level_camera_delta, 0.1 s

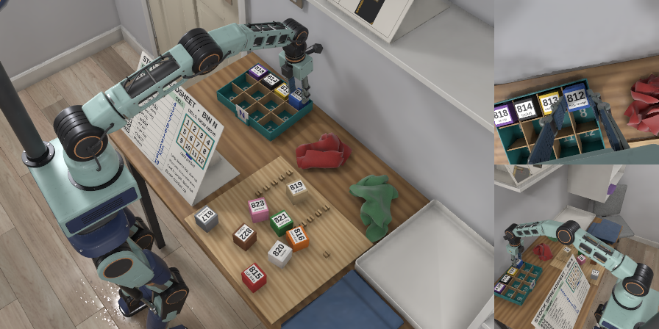R 119 1364 1313, 9 99 9, 68 0 -74, 48. Base. Camera 2251, -3 80 60, 100 4 0

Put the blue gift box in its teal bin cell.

R500506500500500500496
